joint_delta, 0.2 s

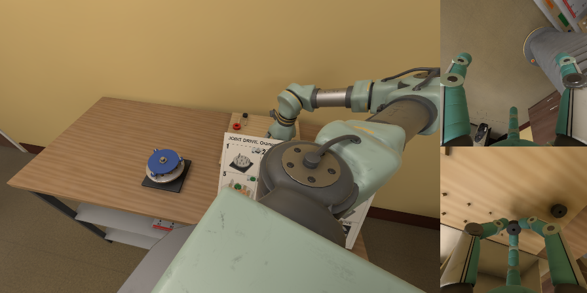R joints 86 120 -112 113 -120 77 -43, 134 -601 63, 1 0 -100, -96 -27 -1, 20, tips 0 -18 146, 16 9 146, -15 9 146. L joints 111 60 -74 122 -120 147 -80, 345 291 384, 0 0 -100, 0 -100 0, 142, tips 0 82 147, 71 -41 147, -71 -41 147. Torso joints 444. Base. Head -58 48. Camera 64 -69 628, 35 -57 -74, -85 -53 0

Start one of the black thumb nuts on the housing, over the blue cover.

R445494609540515563360485t500507497i491495496m510494495 L506498497495500504495500 T497 B500500500 E500500
